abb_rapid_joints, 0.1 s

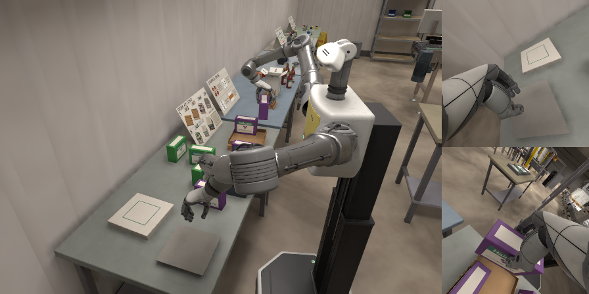R joints 25 115 -58 86 -73 98 -17, 267 -689 287, 0 -1 -100, -100 4 0, 51, tips 13 16 134, 26 83 136, 7 83 136, -12 83 132. L joints 91 69 -107 122 -136 54 -86, 545 236 192, 0 0 -100, -100 0 0, 27, tips 15 -29 135, 25 -72 135, 6 -72 135, -11 -73 131. Torso joints 831. Base. Camera 380 1048 986, 8 -85 -51, -100 -9 0
T_ROB_R: MoveAbsJ [25.2,114.8,-58.4,86.1,-72.7,97.8,-17.3], vmax, fine, tool0;
T_ROB_R: g_MoveTo 50.8;
T_ROB_R: Set_thumb [12.9,15.8,134.2];
T_ROB_R: Set_index [25.7,82.5,135.5];
T_ROB_R: Set_middle [6.7,83.1,135.6];
T_ROB_R: Set_ring [-11.5,83.3,131.7];
T_ROB_L: MoveAbsJ [91.5,69.3,-107.1,122.3,-135.7,53.9,-86.3], vmax, fine, tool0;
T_ROB_L: g_MoveTo 26.9;
T_ROB_L: Set_thumb [15.0,-29.0,134.6];
T_ROB_L: Set_index [24.6,-72.3,135.0];
T_ROB_L: Set_middle [6.4,-71.9,135.3];
T_ROB_L: Set_ring [-10.9,-72.7,130.9];
Set_torso [831.3];
Set_base [0.0,0.0,0.0];

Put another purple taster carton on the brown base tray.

T_ROB_R: MoveAbsJ [24.2,113.4,-59.5,85.6,-67.6,97.1,-10.3], vmax, fine, tool0;
T_ROB_R: g_MoveTo 36.1;
T_ROB_R: Set_thumb [16.9,56.8,122.2];
T_ROB_R: Set_index [23.6,59.3,129.7];
T_ROB_R: Set_middle [5.7,69.7,131.5];
T_ROB_R: Set_ring [-11.6,77.3,130.8];
T_ROB_L: MoveAbsJ [91.4,69.3,-107.1,122.3,-135.7,53.9,-86.3], vmax, fine, tool0;
T_ROB_L: g_MoveTo 26.5;
T_ROB_L: Set_thumb [14.9,-29.1,134.6];
T_ROB_L: Set_index [24.6,-71.5,135.0];
T_ROB_L: Set_middle [6.7,-71.7,135.3];
T_ROB_L: Set_ring [-11.4,-72.0,130.9];
